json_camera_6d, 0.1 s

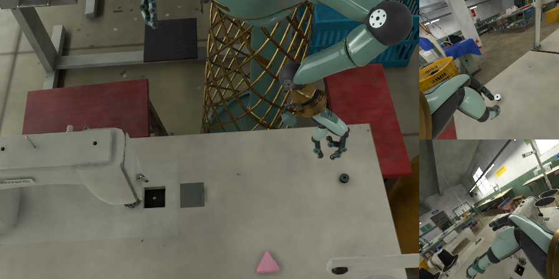R -53 -227 815, 47 83 -31, -88 43 -20, 81, tips 13 -10 103, 18 89 104, 3 89 105. L 256 34 1018, -2 80 60, -98 -12 13, 6, tips 14 -25 103, 14 -50 103, 5 -36 61. Camera 983, -6 -50 -86
{"right": {"position": [-0.053, -0.227, 0.815], "rotation": [0.036, -0.364, -0.931, -0.882, 0.426, -0.201], "gripper": 0.081, "thumb": [0.013, -0.010, 0.103], "index": [0.018, 0.089, 0.104], "middle": [0.003, 0.089, 0.105]}, "left": {"position": [0.256, 0.034, 1.018], "rotation": [-0.177, 0.591, -0.787, -0.984, -0.121, 0.130], "gripper": 0.006, "thumb": [0.014, -0.025, 0.103], "index": [0.014, -0.050, 0.103], "middle": [0.005, -0.036, 0.061]}}

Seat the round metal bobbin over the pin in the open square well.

{"right": {"position": [-0.053, -0.227, 0.815], "rotation": [0.036, -0.365, -0.930, -0.882, 0.426, -0.201], "gripper": 0.081, "thumb": [0.013, -0.010, 0.103], "index": [0.018, 0.089, 0.104], "middle": [0.003, 0.089, 0.105]}, "left": {"position": [0.268, 0.031, 1.030], "rotation": [-0.111, 0.587, -0.802, -0.994, -0.057, 0.096], "gripper": 0.022, "thumb": [0.012, -0.015, 0.105], "index": [0.013, -0.063, 0.105], "middle": [0.005, -0.036, 0.063]}}
